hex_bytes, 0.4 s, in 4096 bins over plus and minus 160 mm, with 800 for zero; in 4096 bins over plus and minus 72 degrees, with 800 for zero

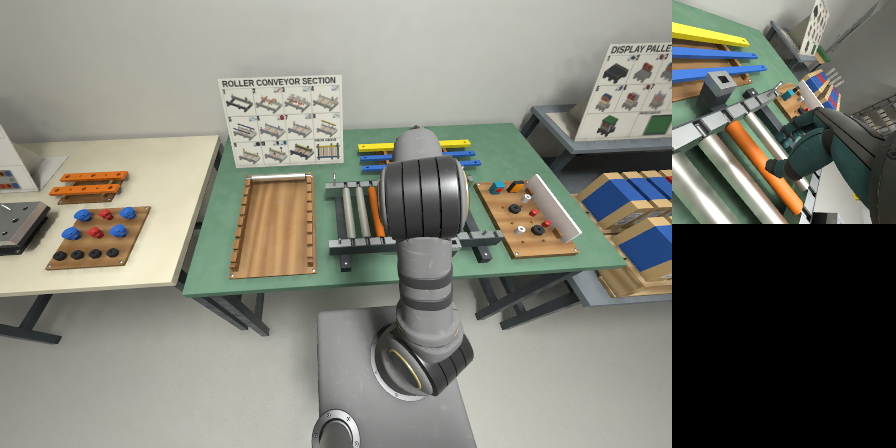R 276 529 492, 3 100 2, 97 -3 24, 27, tips 12 20 104, 20 59 105, 6 59 106. Base. Camera 1466, 0 82 57, 100 0 0

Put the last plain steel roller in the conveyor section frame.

AF63C16DC79982262CAA7800800800800800800800800800800800800
